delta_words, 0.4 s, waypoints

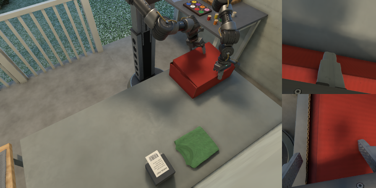R 386 848 980, 42 91 0, 70 -32 -64, 100. L 500 883 742, 9 97 -23, -85 -5 -53, 0. Base. Camera 1777, -4 82 58, 100 5 0

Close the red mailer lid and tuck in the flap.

R left 1 down 11 away 2 ccw 1 close 1 L right 0 tipaway 0 B500500500
